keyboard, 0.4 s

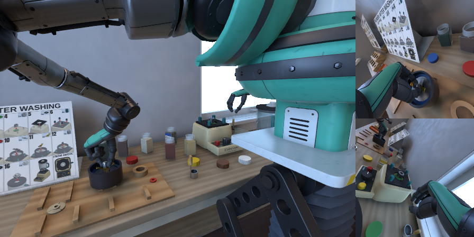R 305 193 941, -26 96 2, -96 -26 6, 10, tips 15 35 124, 21 59 125, 4 60 125, -12 60 122, -27 62 109. L -250 272 521, -1 100 1, 99 1 -16, 4, tips 15 -31 124, 16 -56 125, 6 -45 63, -10 -43 56, -22 -42 51. Base. Camera 343, -1 24 97, 100 3 0

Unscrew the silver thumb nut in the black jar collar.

L> r2 q2 x4 thumb -1 7 2 index -1 -7 2
